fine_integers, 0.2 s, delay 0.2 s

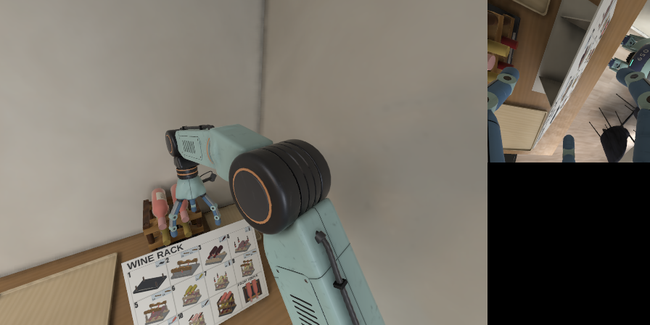R 497 114 331, -19 2 -98, -98 12 19, 132, tips 0 -76 147, 63 37 147, -63 36 147. Base. Camera 50 169 743, 80 -41 -44, -45 -89 0
49660,11381,33146,19960,-22454,-2077,13189,0,-7556,14710,6341,3668,14746,-6326,3647,14742,0,0,0

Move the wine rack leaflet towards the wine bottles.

44219,5142,38400,18324,-24729,-979,14210,0,-8205,14630,7132,4106,14644,-7121,4086,14638,-1,-1,0
